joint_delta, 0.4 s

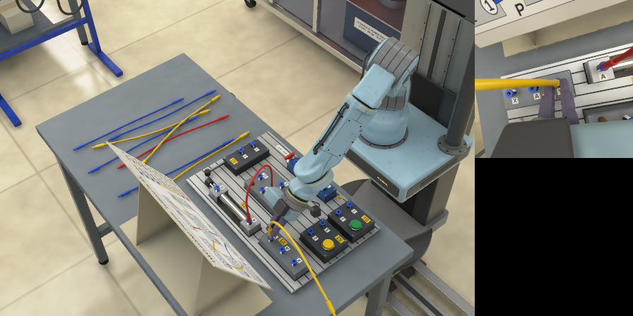R joints -41 35 -30 112 -35 -2 61, 627 151 85, 65 -3 -76, -5 -100 0, 9. Torso joints 455. Base. Camera 1202 881 1398, -37 -56 -74, -80 60 -5

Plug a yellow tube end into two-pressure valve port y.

R496512494502507487505491 B500500500
